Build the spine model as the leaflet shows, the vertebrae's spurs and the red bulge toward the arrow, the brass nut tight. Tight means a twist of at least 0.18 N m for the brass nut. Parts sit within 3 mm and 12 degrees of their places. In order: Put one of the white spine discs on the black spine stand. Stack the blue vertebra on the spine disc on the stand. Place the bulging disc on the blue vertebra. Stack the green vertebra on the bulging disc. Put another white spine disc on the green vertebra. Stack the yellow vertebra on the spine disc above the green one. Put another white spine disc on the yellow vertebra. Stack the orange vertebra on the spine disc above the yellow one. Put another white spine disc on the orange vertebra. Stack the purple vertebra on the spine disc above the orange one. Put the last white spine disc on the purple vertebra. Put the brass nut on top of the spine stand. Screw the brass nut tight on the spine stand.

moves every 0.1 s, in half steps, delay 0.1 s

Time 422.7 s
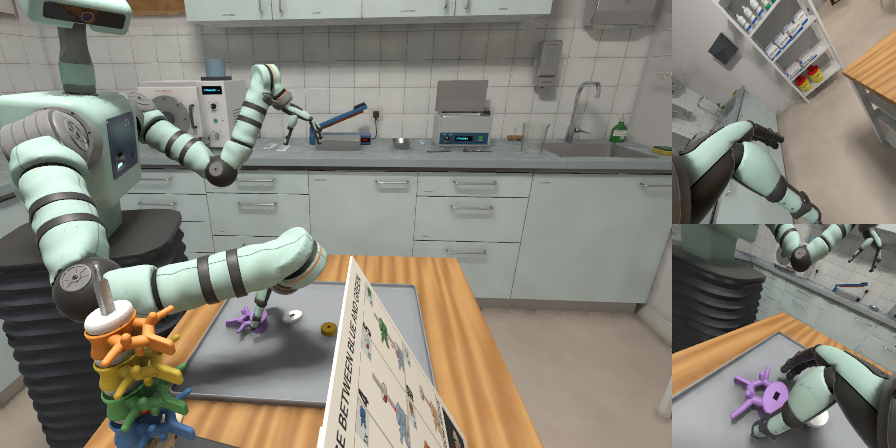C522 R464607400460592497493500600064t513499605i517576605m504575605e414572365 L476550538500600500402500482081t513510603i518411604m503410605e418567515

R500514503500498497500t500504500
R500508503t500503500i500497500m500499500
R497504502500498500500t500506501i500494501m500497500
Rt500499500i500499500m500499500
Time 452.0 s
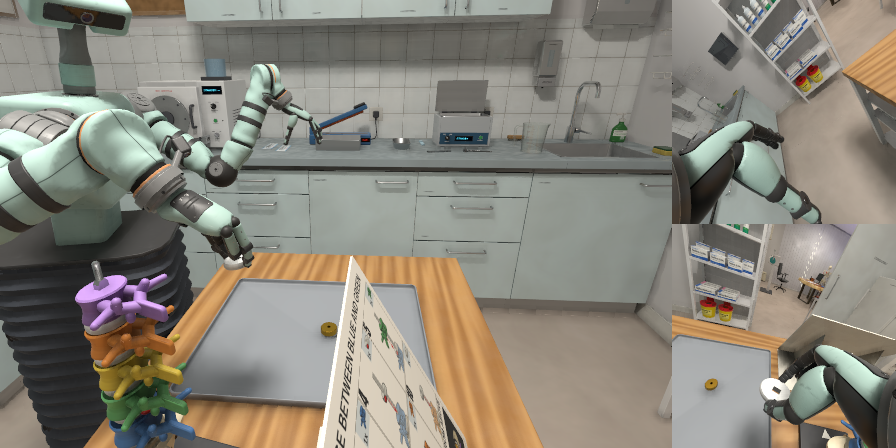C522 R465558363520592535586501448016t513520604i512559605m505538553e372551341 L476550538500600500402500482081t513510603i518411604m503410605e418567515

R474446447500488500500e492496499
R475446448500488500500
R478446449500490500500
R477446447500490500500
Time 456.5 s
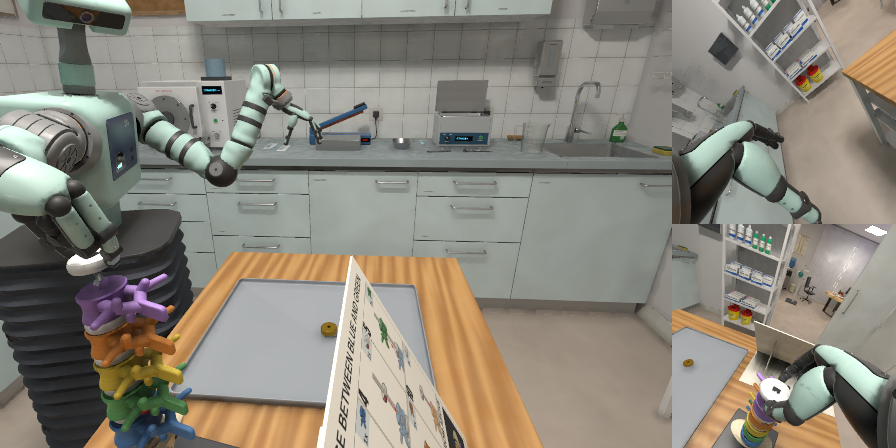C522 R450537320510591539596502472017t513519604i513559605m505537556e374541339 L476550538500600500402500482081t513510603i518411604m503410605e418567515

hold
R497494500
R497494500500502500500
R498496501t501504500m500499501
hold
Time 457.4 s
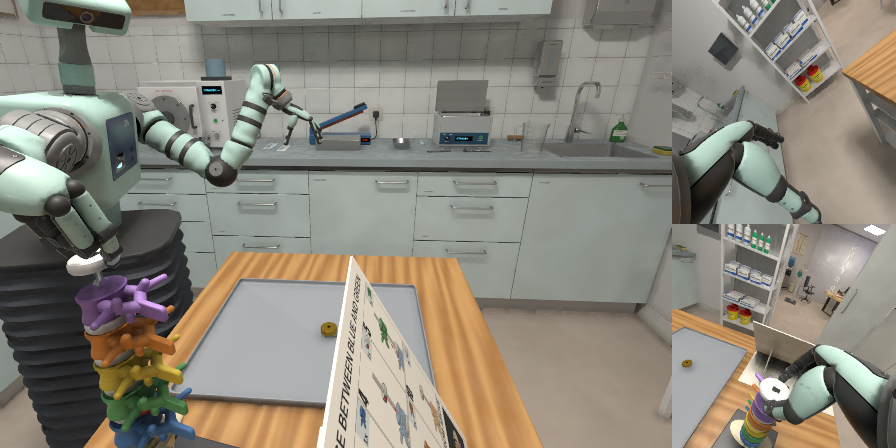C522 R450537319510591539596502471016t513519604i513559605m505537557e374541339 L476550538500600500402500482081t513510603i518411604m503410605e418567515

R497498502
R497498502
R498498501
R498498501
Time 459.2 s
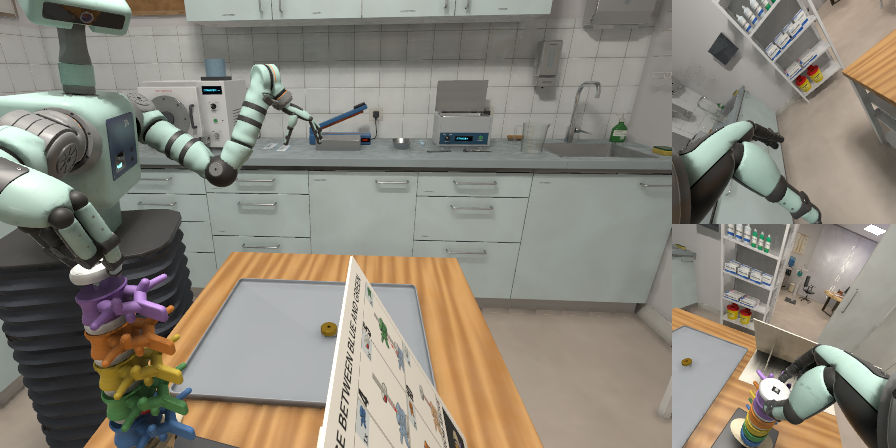C522 R450539319510591539596502471016t513519605i513559605m505536557e374542339 L476550538500600500402500482081t513510603i518411604m503410605e418567515

R497502500
R498502501
R497502502
R497502502
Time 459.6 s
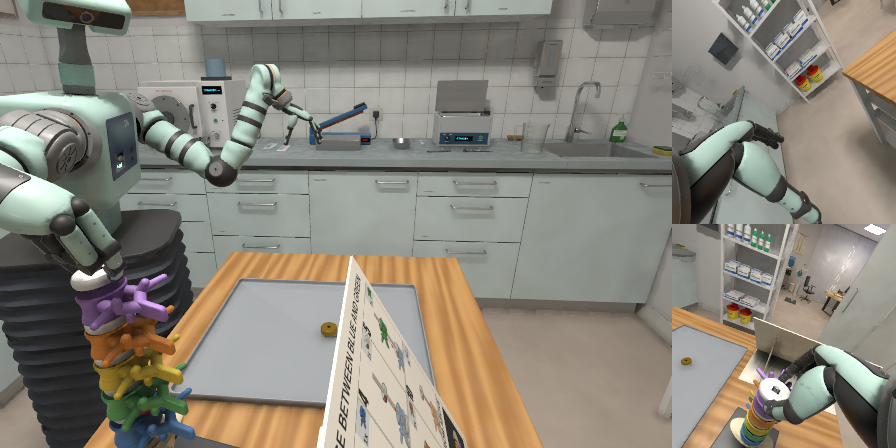C522 R450540319510591539596502471016t513519605i513559605m505536557e373543339 L476550538500600500402500482081t513510603i518411604m503410605e418567515

R497500502
R497500502
R497502502
R497502502
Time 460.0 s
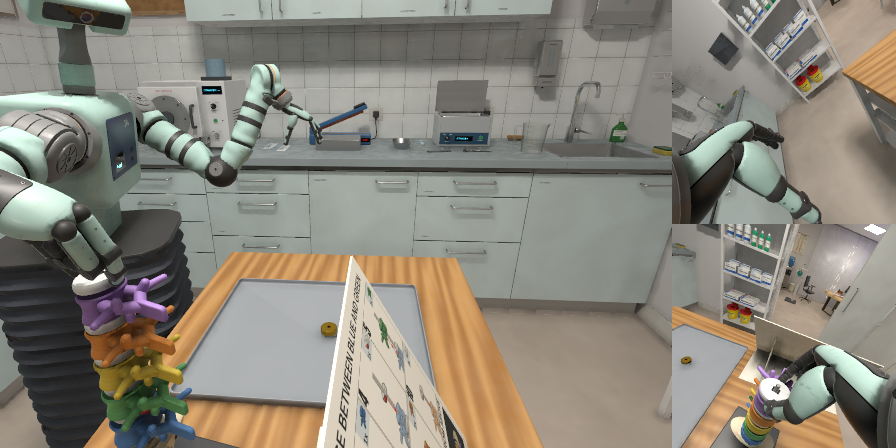C522 R450541319510591539596502471016t513519605i513559605m505536557e373544339 L476550538500600500402500482081t513510603i518411604m503410605e418567515

R497500502
R498500501
hold
R497500502
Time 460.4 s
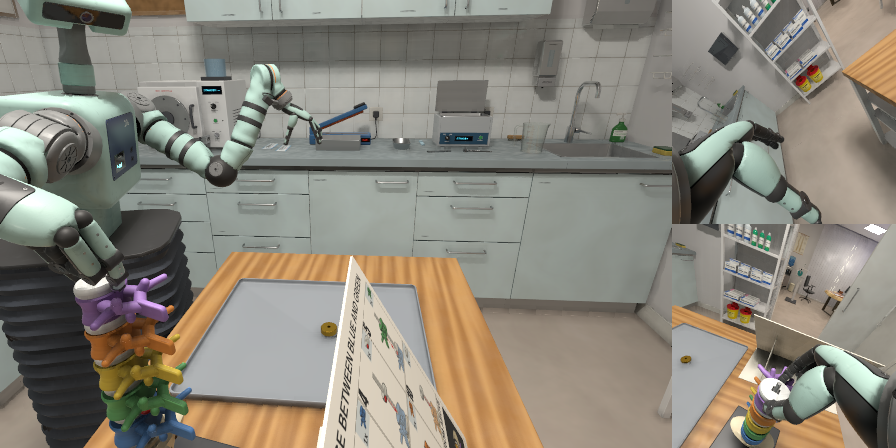C522 R450542319510591539596502471016t513519605i513559605m505536557e373545339 L476550538500600500402500482081t513510603i518411604m503410605e418567515

R497502502
Rt500505499
R498496501t500507499i500495500m500500499
hold
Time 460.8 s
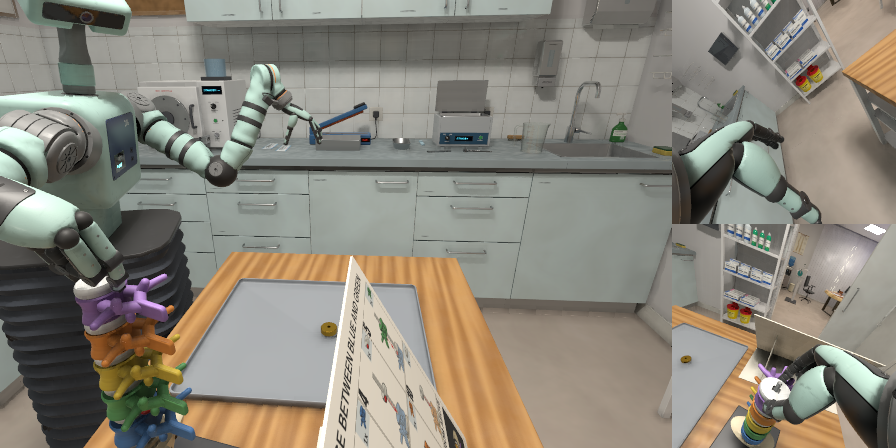C522 R450542319510591539596502471016t513519604i513559605m505536557e373545339 L476550538500600500402500482081t513510603i518411604m503410605e418567515

Rm500501498
R497498502
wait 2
Rt500504499i501496499
Rt500501500i500499500
Rt500499500i500501500
Rt500499500i500502500
Rt500498500i500502500
Rt500497500i500503500
Rt500493500i500507500m500500502
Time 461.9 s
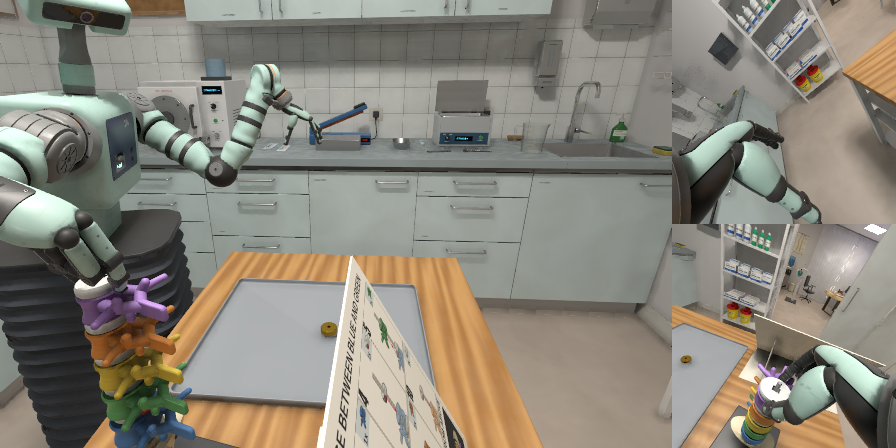C522 R450543319510591539596502471020t513517605i513562606m505537555e373545339 L476550538500600500402500482081t513510603i518411604m503410605e418567515

Rt500493500i500507500m500499504
Rm500500505
Rm500500504
Rm500500503
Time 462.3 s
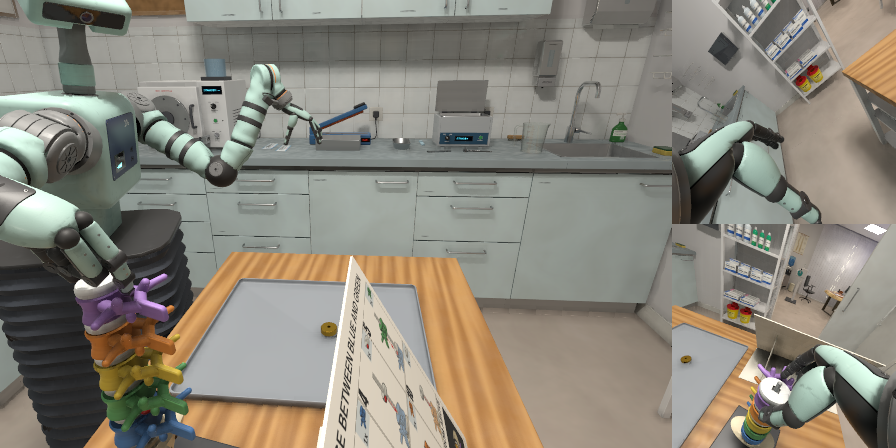C522 R450543319510591539596502471030t513511605i513568606m505537560e373545339 L476550538500600500402500482081t513510603i518411604m503410605e418567515

hold
Rt499500500
Rm500500501
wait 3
R498484504499500498500
R498468504499498498500
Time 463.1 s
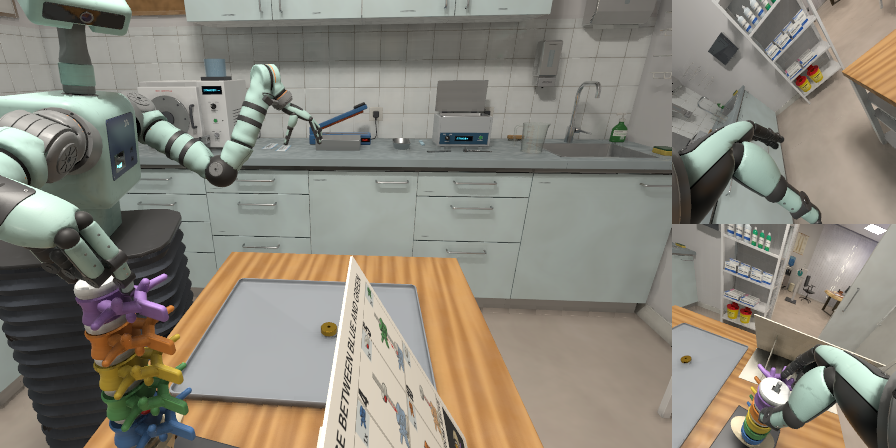C522 R450541319510591539596502471030t512510605i513568606m505537562e373544339 L476550538500600500402500482081t513510603i518411604m503410605e418567515

R498452507496496498500
R501444514494494499500
R517452538492492499500
R534468560490492500500
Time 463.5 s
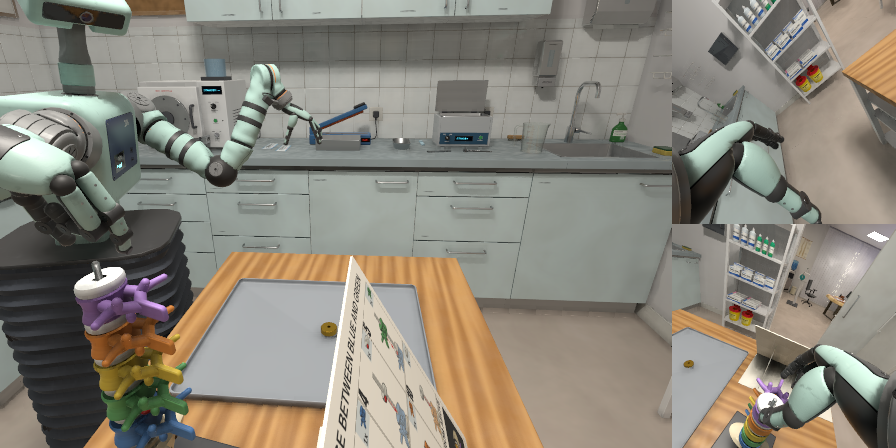C522 R452532323509593536597500475030t512510605i513568606m505537562e375537338 L476550538501600500402500482081t513510603i518411604m503410605e418567515

R545492569488492501500
R549512571488492501500
R548526572490492500500
R544532570490492500500
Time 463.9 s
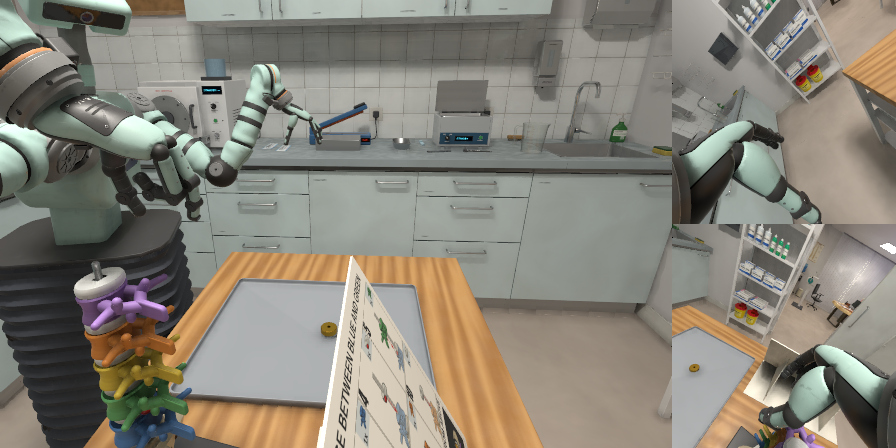C522 R463534338506596528598499481030t512510605i513569606m505537562e379536339 L476550538500600500402500482081t513510603i518411604m503410605e418567515

R541540569491494502500e522508503
R540546568493494501500
R537552565492492499500
R535556562492492499500
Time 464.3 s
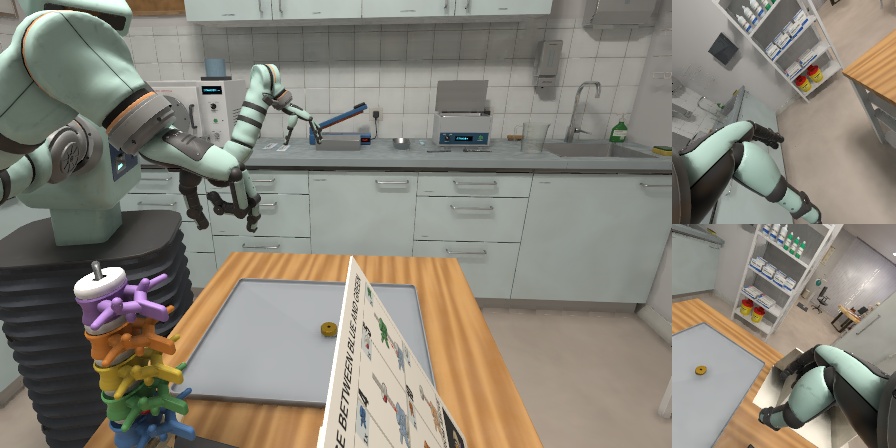C522 R472545352503598521599500486030t512510605i513569606m505537562e383537339 L476550538501600500402500482081t513510603i518411604m503410605e418567515

R532558558493492501500
R532560554493492501500
R532564554493492498500e525516506
R530566552493492498500e529520508
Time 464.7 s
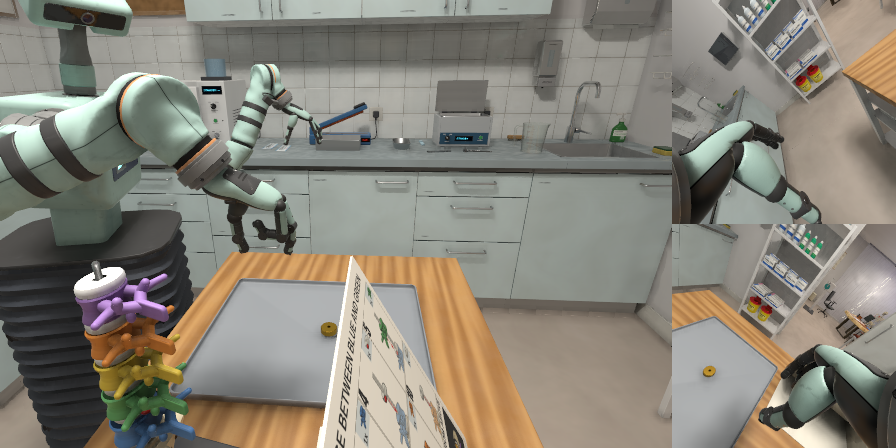C522 R480559364501599515600500492030t512510605i513569606m505537562e388538340 L476550538501600500402500482081t513510603i518411604m503410605e418567515

R528568552494492499500e533520510
R526570550494494499500e535530513
R525572549493492498500e535540516
R525572549492492499500e535546519
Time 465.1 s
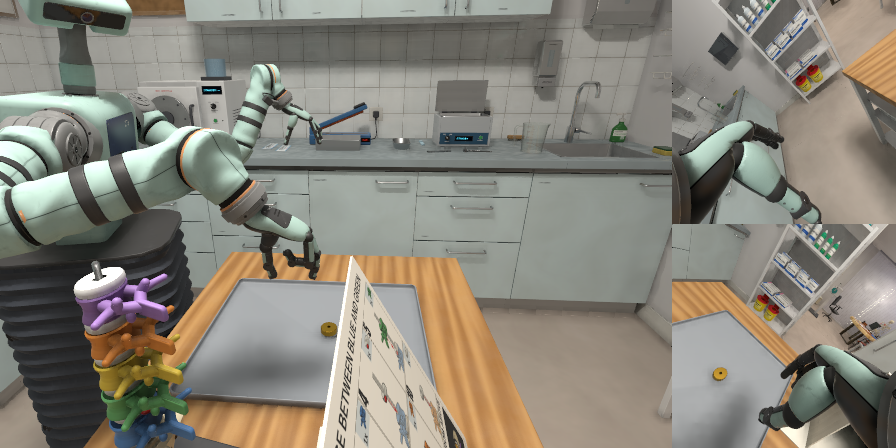C522 R486575375500600510600500498030t512510605i513569606m505537562e395544343 L476550538500600500402500482081t513510603i518411604m503410605e418567515

R524572550492492499500e536554523
R524572550493492498500
R525572549494492499500
R525570549494492499500
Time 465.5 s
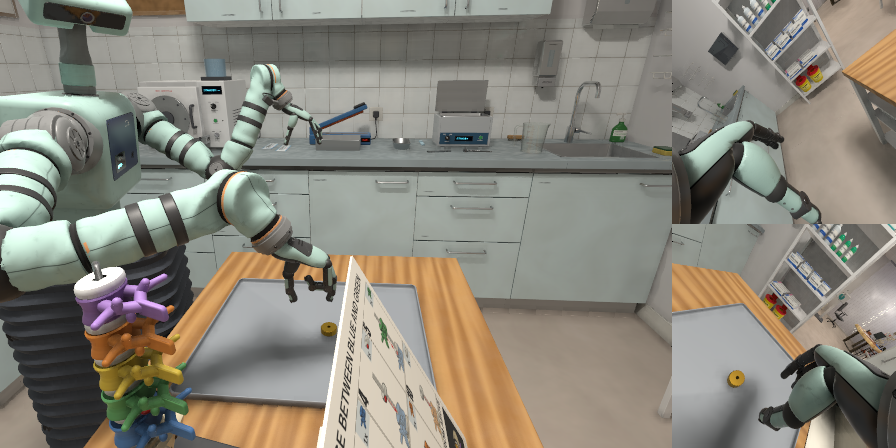C522 R492591385500600504600500504030t512510605i513569606m505537562e403555348 L476550538500600500402500482081t513510603i518411604m503410605e418567515

R520560543493494498500
R515548536495494496500
R512536529496496498500
R507526519497498500500
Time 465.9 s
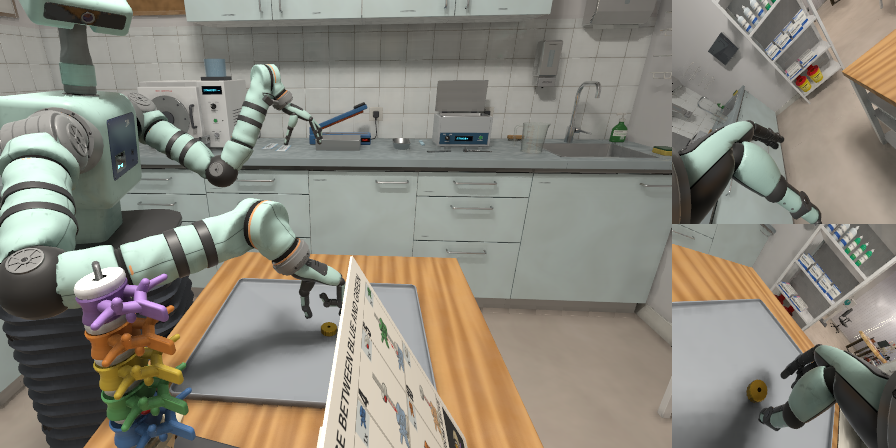C522 R496603392500600500600500508030t512510605i513569606m505537562e408564355 L476550538500600500402500482081t513510603i518411604m503410605e418567515

R503510510
hold
hold
hold
R498500501t500502500i500499500
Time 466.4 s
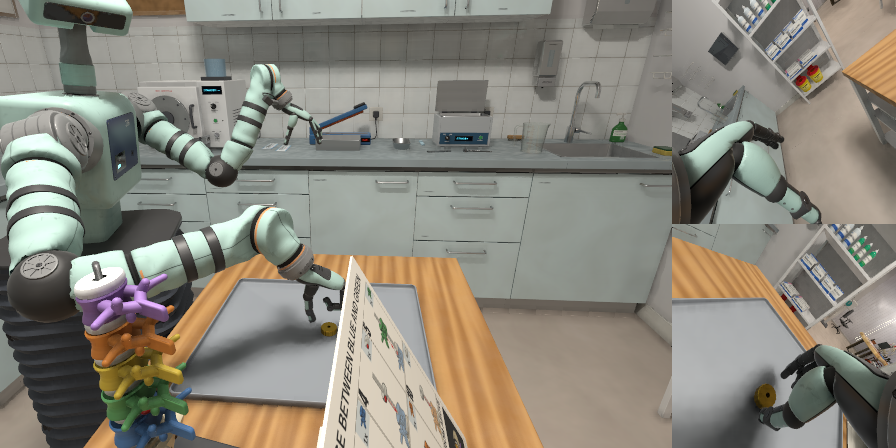C522 R497605394500600500600500509030t512510605i513569606m505537562e408565356 L476550538500600500402500482081t513510603i518411604m503410605e418567515

R498502501t500506499i500494499m500500499
R498504501t500501500i500499500m500499500
R497508500t500505500i500495500m500500499
R497510500t500499500i500501500m500500501
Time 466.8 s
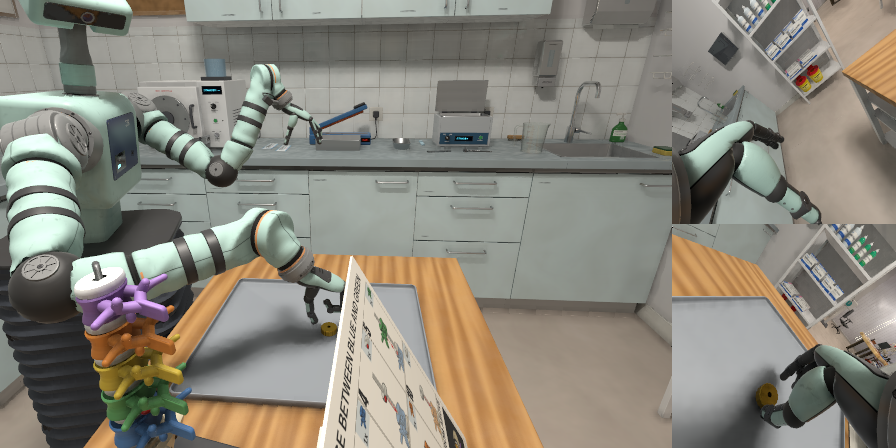C522 R497607393500600500600500509025t512514604i513565605m505536562e408566356 L476550538500600500402500482081t513510603i518411604m503410605e418567515

R497512502
R497512502500498500500
R498510501
R498506501
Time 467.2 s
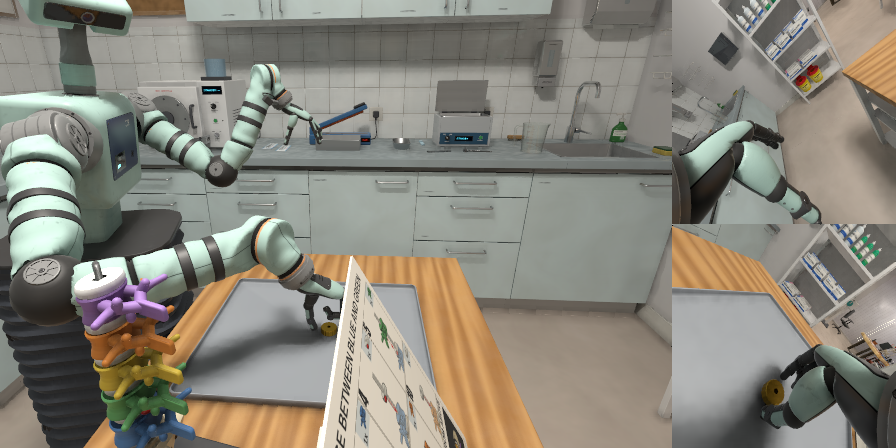C522 R497610393500600500600500509026t512513604i513566605m505537563e408567357 L476550538500600500402500482081t513510603i518411604m503410605e418567515

R498502501
hold
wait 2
Rt500505500i500495500
hold
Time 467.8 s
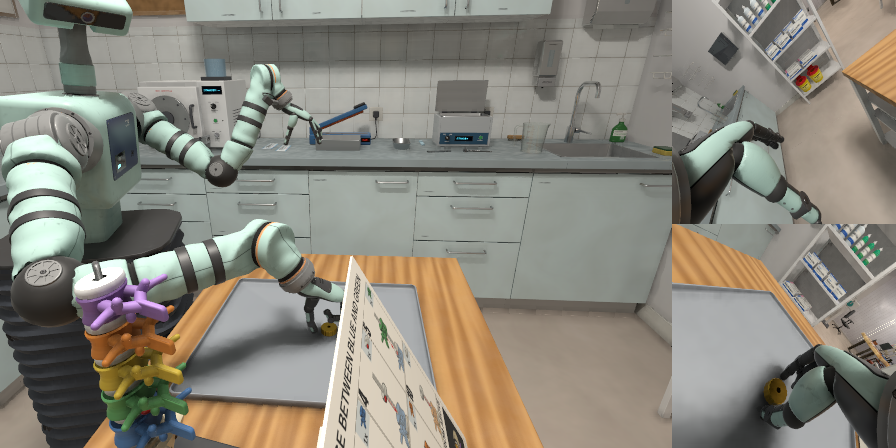C522 R497611393500600500600500509026t512513604i513566605m505537563e408568357 L476550538500600500402500482081t513510603i518411604m503410605e418567515

Ri500495500
Rt500504500i500495500
Rt500504500i500495500
Ri500495500
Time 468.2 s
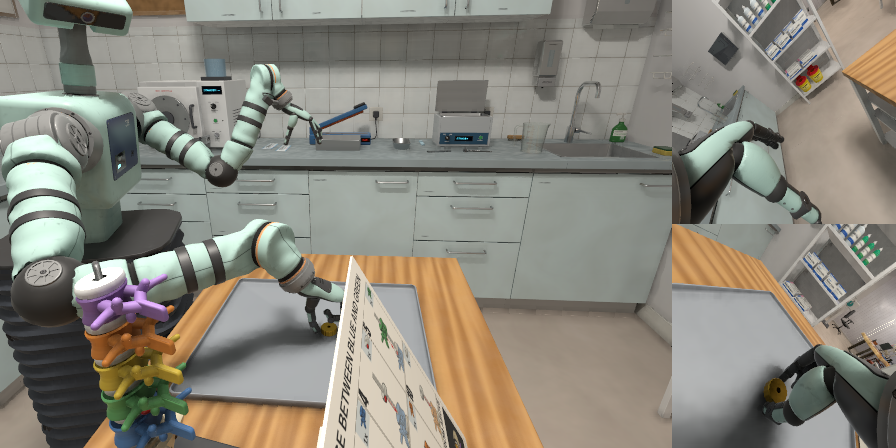C522 R497611393500600500600500509018t513518604i513559605m505537563e408568357 L476550538500600500402500482081t513510603i518411604m503410605e418567515

Rt501500500i500499500
Rt501505499i501494499m500500499
Rt501510498i502490497m500500497
Rt501513497i502487496
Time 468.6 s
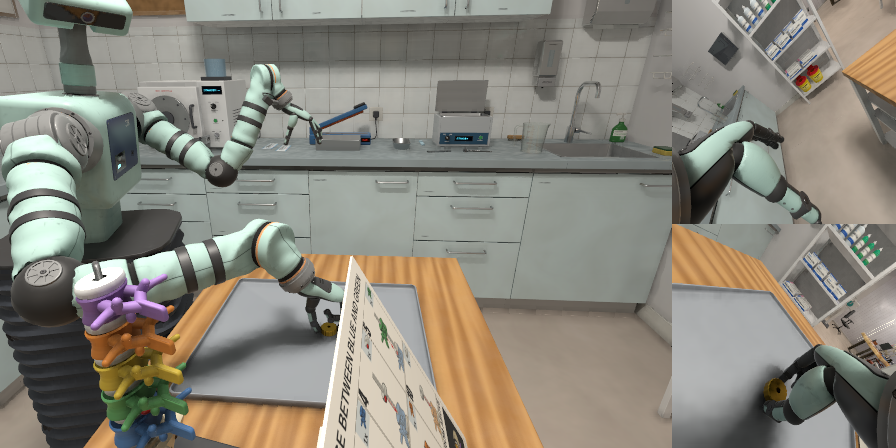C522 R497611393500600500600500509015t513519604i513557605m505537562e408568357 L476550538500600500402500482081t513510603i518411604m503410605e418567515

Rm500500497
Rt501514497i501488497m500500497
hold
Rm500500497
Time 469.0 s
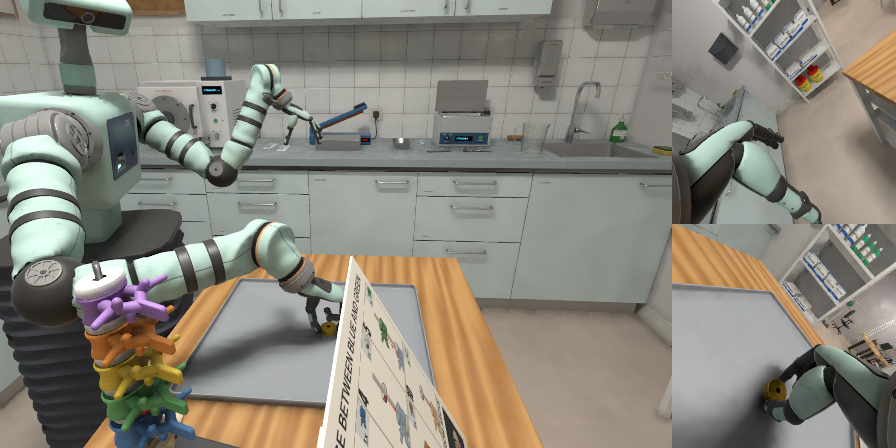C522 R497611393500600500600500509014t513520604i513557605m505537558e408568357 L476550538500600500402500482081t513510603i518411604m503410605e418567515

hold
hold
R498494501m500500498
R498490501
R497486502
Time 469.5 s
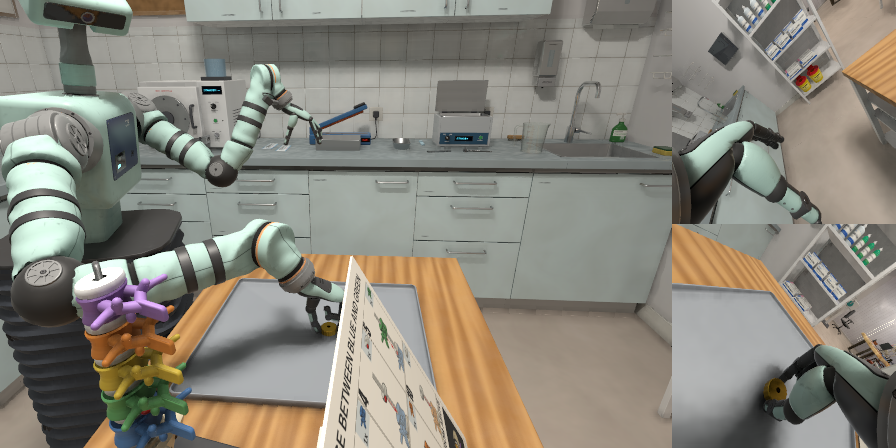C522 R497611393500600500600500509014t513520604i513557605m505537555e408567357 L476550538500600500402500482081t513510603i518411604m503410605e418567515

R496482501m500501498
R495478496
R493472491
R489464486502498499500
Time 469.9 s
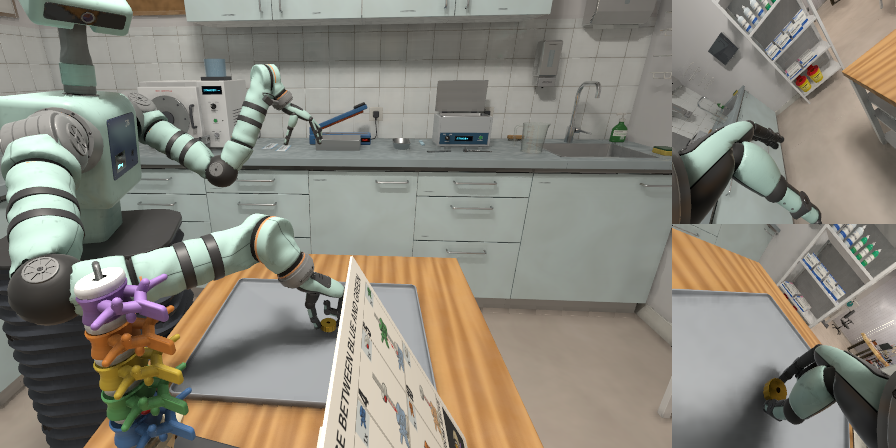C522 R497607393500600500600500510015t513520604i513557605m505538553e407565355 L476550538500600500402500482081t513510603i518411604m503410605e418567515

R484454479
R479444473500496500500
R476436468e482460473
R473434465500498500500
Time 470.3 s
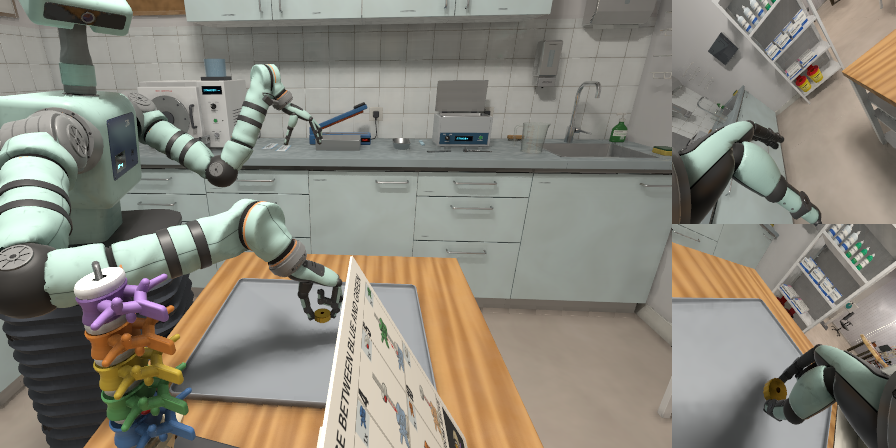C522 R493597387501600500599499512015t513520604i513557605m505538553e403557349 L476550538500600500402500482081t513510603i518411604m503410605e418567515

R470434465500498500500
R469434466498496501500
R469436466
R469436466500498500500
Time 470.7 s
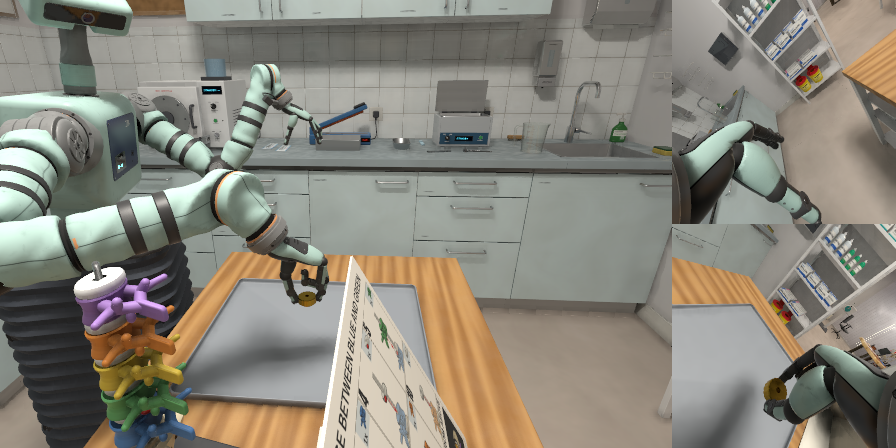C522 R487583379501600499599499514015t513520604i513557605m505538553e396545343 L476550538500600500402500482081t513510603i518411604m503410605e418567515

R468436464500498500500e469462486
R466436463e469472489
R465436461501498502500e467478490
R465438464e468486492
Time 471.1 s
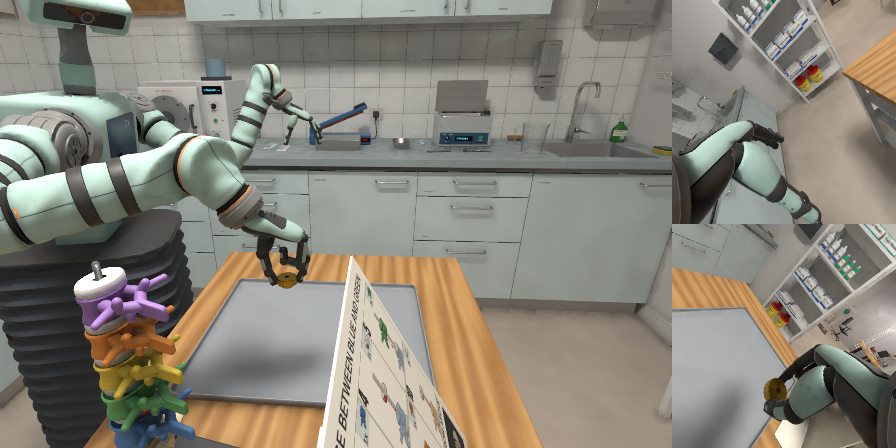C522 R481570371501600500599499515015t512520604i513557605m505538553e388538340 L476550538500600500402500482081t513510603i518411604m503410605e418567515

R465438464498498501500e472492494
R466440463498498501500
R465440461
R465440461498498501500
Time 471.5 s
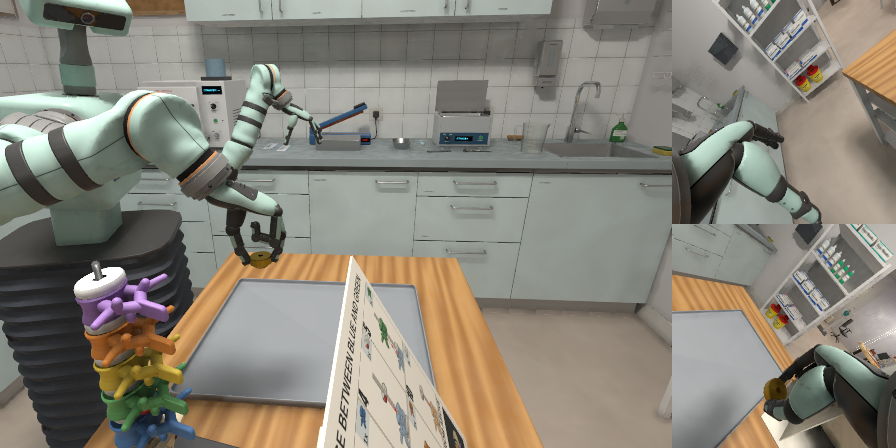C522 R474557363501600500599499517015t512520604i513557605m505538553e383537339 L476550538500600500402500482081t513510603i518411604m503410605e418567515

R465440458
R466442456501498502500
R466442456501498502500
R466444456498498501500
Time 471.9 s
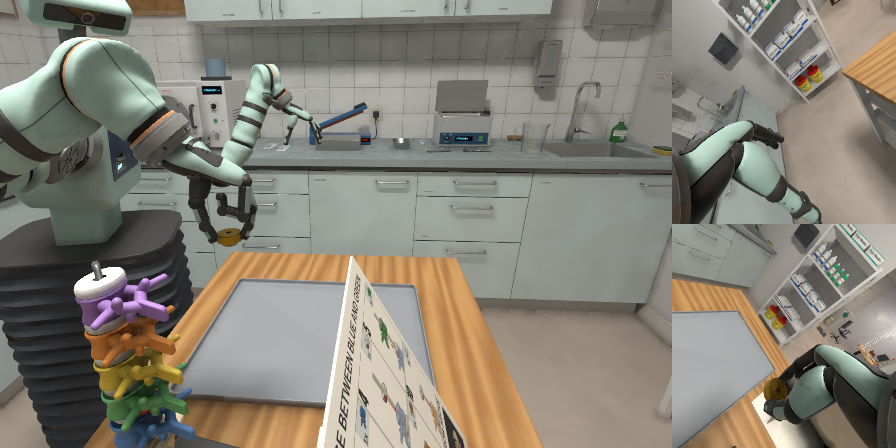C522 R467545353501600500598499519015t512520604i513557605m505538553e379535339 L476550538500600500402500482081t513510603i518411604m503410605e418567515

R466446453498496501500
R465448448
R466452446500498500500
R468456442500496500500
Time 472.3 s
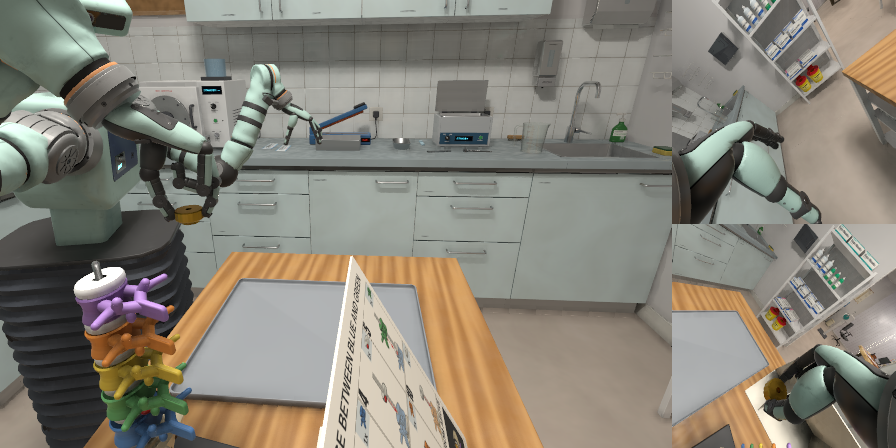C522 R460534343501600500598499521015t512520604i513557605m505538553e378532338 L476550538500600500402500482081t513510603i518411604m503410605e418567515

R468462439498496501500
R467470434498496501500t503513497
R467478434498496501500
R473494445
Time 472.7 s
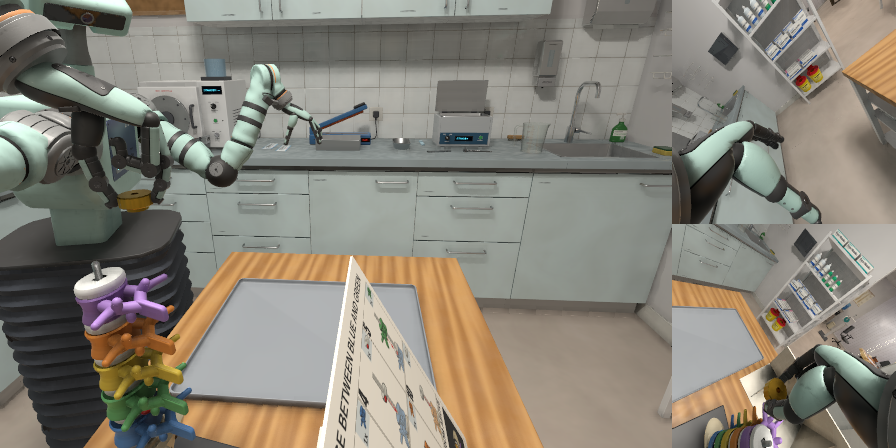C522 R453527329501600500597499525015t513520604i513557605m505538553e378529338 L476550538500600500402500482081t513510603i518411604m503410605e418567515

R478508459498498501500
R485518474
R492518486
R496510495
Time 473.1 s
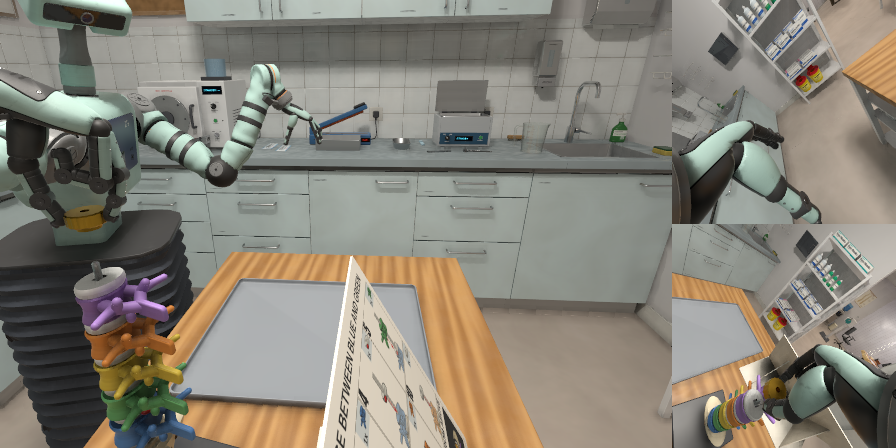C522 R450530320501600500596499527015t514520604i513557605m505538553e378531338 L476550538500600500402500482081t513510603i518411604m503410605e418567515

hold
hold
hold
hold
Rt500513497
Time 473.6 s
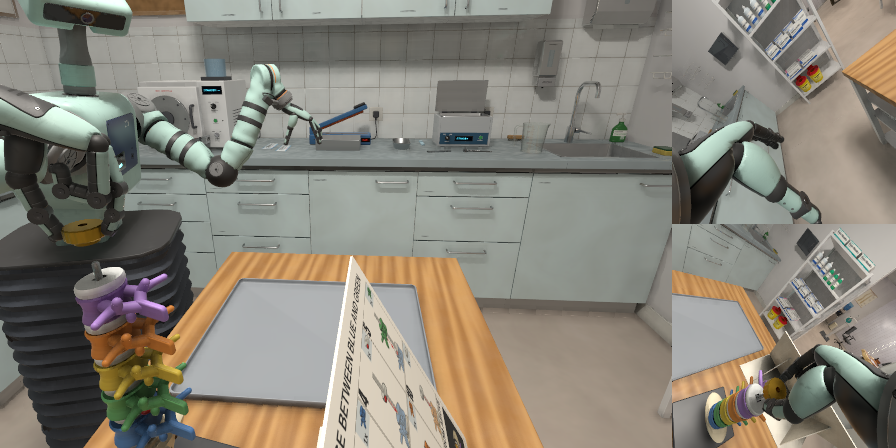C522 R450531320500600500596500527015t514520604i513557605m505538553e377531338 L476550538500600500402500482081t513510603i518411604m503410605e418567515

R494496502
hold
hold
hold
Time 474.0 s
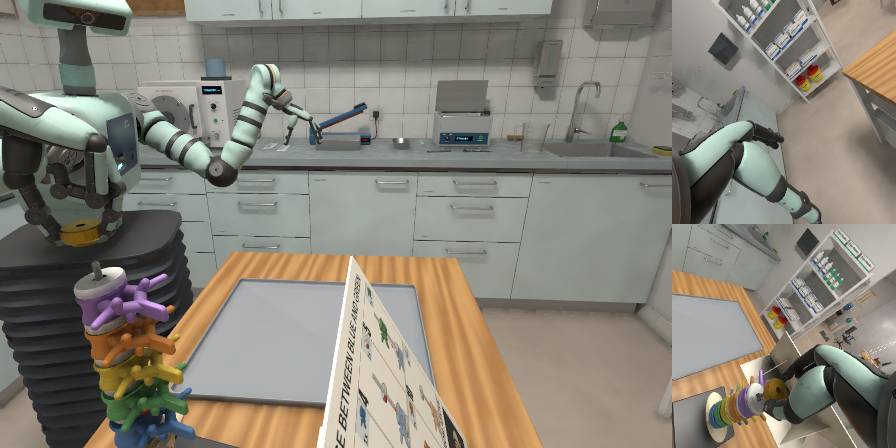C522 R449531320500600500596500527015t513520604i513557605m505538553e377531338 L476550538500600500402500482081t513510603i518411604m503410605e418567515

hold
R500500503
R500502503
R500504503
R500506503
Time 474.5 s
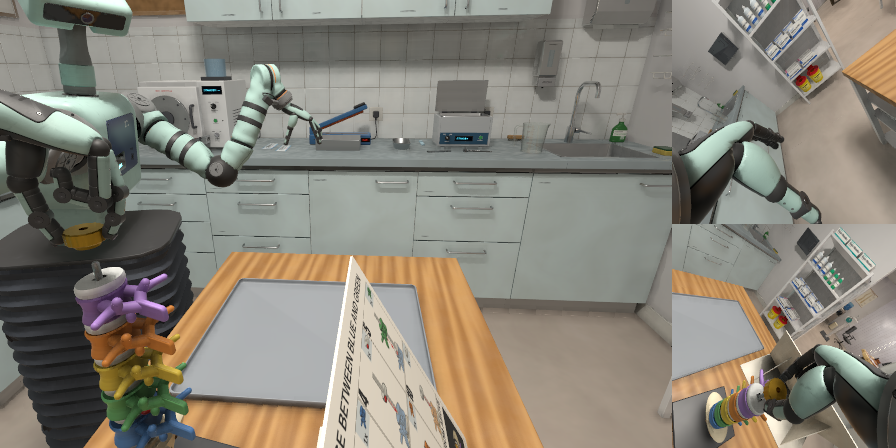C522 R450532320500600500596500527015t513520604i513557605m505538553e377532338 L476550538500600500402500482081t513510603i518411604m503410605e418567515

R500506503
R497506502
R497506502
R497504502
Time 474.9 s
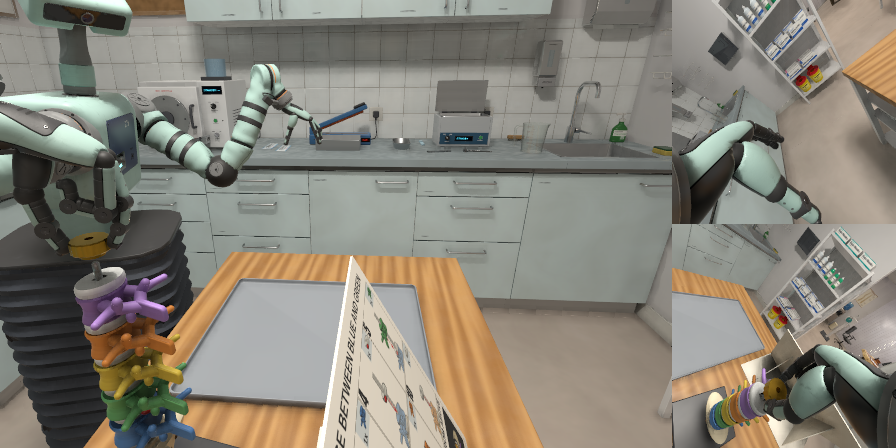C522 R450534320500600500596500527015t513520604i513557605m505538553e377534338 L476550538500600500402500482081t513510603i518411604m503410605e418567515

R497500502
R497498502
R497498502
R497498502
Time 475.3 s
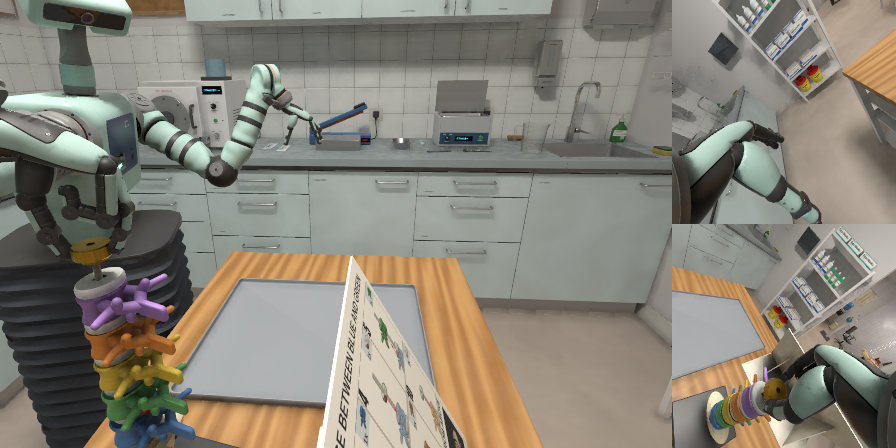C522 R450535320500600500596500527015t513520604i513557605m505538553e377534338 L476550538500600500402500482081t513510603i518411604m503410605e418567515

R497498502
R497498502
R497498502
hold
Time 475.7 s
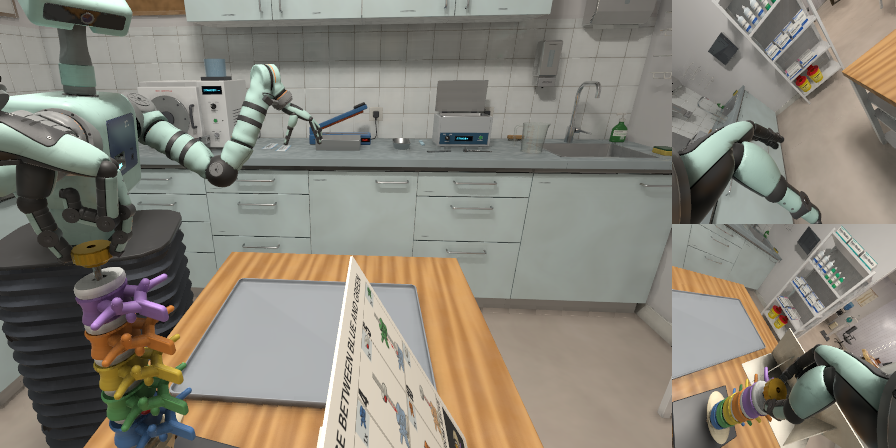C522 R450536320500600500596500527015t513520604i513557605m505538553e376535338 L476550538500600500402500482081t513510603i518411604m503410605e418567515

R496498501
hold
R497498502
hold
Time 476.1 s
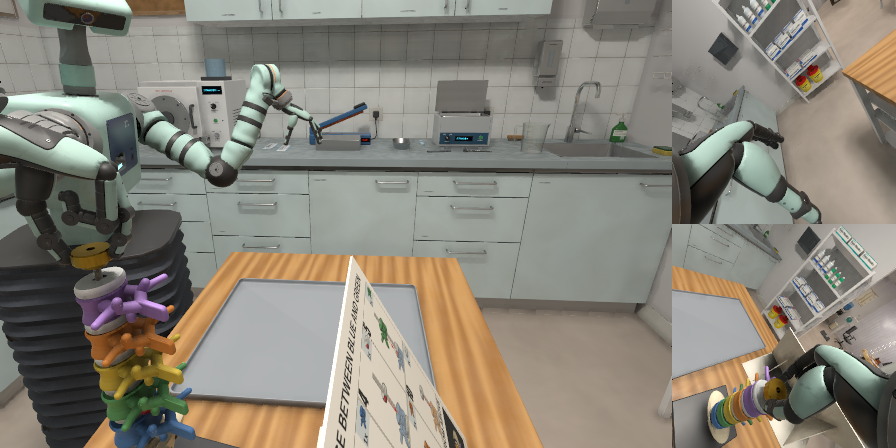C522 R450536320500600500596500527015t513520604i513557605m505538553e376535338 L476550538500600500402500482081t513510603i518411604m503410605e418567515

R497498502
R497498502
R497498502
R497498502
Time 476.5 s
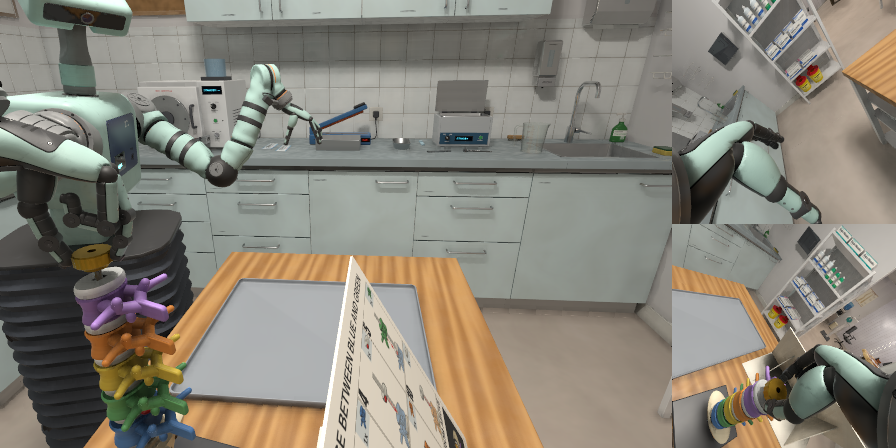C522 R450537320500600500596500527015t513520604i513557605m505538553e376536338 L476550538500600500402500482081t513510603i518411604m503410605e418567515

R497498502
R497498502
R497498502
hold
